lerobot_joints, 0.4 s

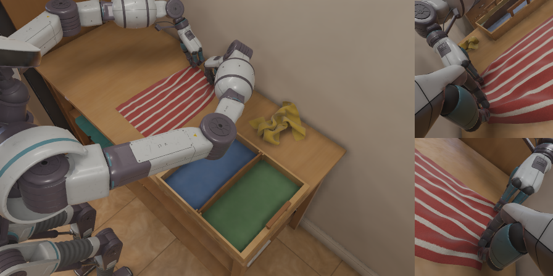R joints 102 19 -76 57 104 -67 -62, 881 8 25, 1 0 -100, 0 100 0, 0, tips 22 50 151, 30 70 153, 6 68 153. L joints 110 34 -91 63 120 -63 -72, 880 148 55, 6 0 -100, 0 100 0, 0, tips 23 -52 151, 30 -72 154, 6 -69 153. Torso joints 410. Base. Camera 80 -760 1114, 41 42 -81, 71 -71 -1
{"right_j1.pos": 101.9, "right_j2.pos": 19.4, "right_j3.pos": -76.4, "right_j4.pos": 56.6, "right_j5.pos": 103.8, "right_j6.pos": -66.6, "right_j7.pos": -62.1, "right_grip.pos": 0, "right_thumb_x.pos": 22.2, "right_thumb_y.pos": 50.5, "right_thumb_z.pos": 150.8, "right_index_x.pos": 29.6, "right_index_y.pos": 69.7, "right_index_z.pos": 153.4, "right_middle_x.pos": 6.3, "right_middle_y.pos": 67.7, "right_middle_z.pos": 152.7, "left_j1.pos": 110.4, "left_j2.pos": 33.7, "left_j3.pos": -90.5, "left_j4.pos": 62.8, "left_j5.pos": 119.7, "left_j6.pos": -63.5, "left_j7.pos": -72.1, "left_grip.pos": 0, "left_thumb_x.pos": 22.7, "left_thumb_y.pos": -52.0, "left_thumb_z.pos": 150.9, "left_index_x.pos": 29.8, "left_index_y.pos": -72.1, "left_index_z.pos": 154.0, "left_middle_x.pos": 5.8, "left_middle_y.pos": -69.1, "left_middle_z.pos": 152.7, "t1.pos": 409.8, "forward.pos": 0.0, "left.pos": 0.0, "turn_left.pos": 0.0}

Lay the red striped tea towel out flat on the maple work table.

{"right_j1.pos": 102.9, "right_j2.pos": 22.8, "right_j3.pos": -76.1, "right_j4.pos": 64.2, "right_j5.pos": 101.1, "right_j6.pos": -64.4, "right_j7.pos": -58.5, "right_grip.pos": 0, "right_thumb_x.pos": 25.0, "right_thumb_y.pos": 73.5, "right_thumb_z.pos": 140.8, "right_index_x.pos": 29.1, "right_index_y.pos": 52.8, "right_index_z.pos": 146.3, "right_middle_x.pos": 5.9, "right_middle_y.pos": 62.5, "right_middle_z.pos": 150.4, "left_j1.pos": 110.7, "left_j2.pos": 35.5, "left_j3.pos": -90.3, "left_j4.pos": 66.4, "left_j5.pos": 118.4, "left_j6.pos": -61.2, "left_j7.pos": -71.3, "left_grip.pos": 0, "left_thumb_x.pos": 23.8, "left_thumb_y.pos": -66.5, "left_thumb_z.pos": 145.4, "left_index_x.pos": 29.5, "left_index_y.pos": -58.4, "left_index_z.pos": 148.6, "left_middle_x.pos": 6.1, "left_middle_y.pos": -64.9, "left_middle_z.pos": 150.7, "t1.pos": 409.9, "forward.pos": -0.1, "left.pos": 0.0, "turn_left.pos": 0.0}
